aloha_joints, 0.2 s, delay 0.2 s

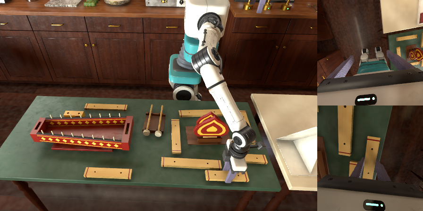R joints 65 103 -112 64 -60 53 -53, 137 -748 25, -1 0 -100, 4 -100 0, 41. L joints 123 8 -69 89 -55 113 -86, 305 -5 481, 0 0 -100, 0 -100 0, 128. Torso joints 375. Base. Camera -121 -1252 871, -5 73 -68, 100 8 0
[2.147, 0.148, -1.210, 1.547, -0.960, 1.964, -1.508, 1.00, 1.133, 1.806, -1.948, 1.117, -1.045, 0.934, -0.929, 0.32, 0.375, 0.000, 0.000, 0.000]

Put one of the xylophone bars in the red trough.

[2.147, 0.147, -1.210, 1.547, -0.961, 1.964, -1.508, 1.00, 1.104, 1.881, -1.801, 1.174, -1.131, 1.033, -0.888, 0.24, 0.375, 0.000, 0.000, 0.000]
